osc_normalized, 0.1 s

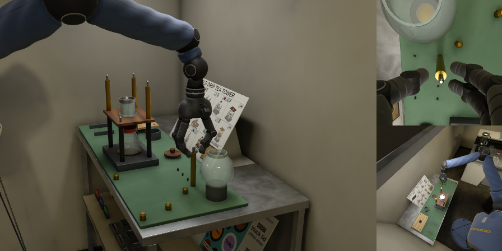R 828 -350 145, 0 0 -100, -99 -16 0, 31, tips 0 -27 176, 15 26 178, -15 26 178. Base. Camera 482 -1605 643, 24 92 -31, 97 -25 1

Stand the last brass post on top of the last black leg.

[0.000, -0.002, -0.032, 0.000, 0.000, 0.000, 0.60, 0.000, 0.000, 0.000, 0.000, 0.000, 0.000, 0.000, 0.000, 0.000, 0.000, 0.000, 0.000]
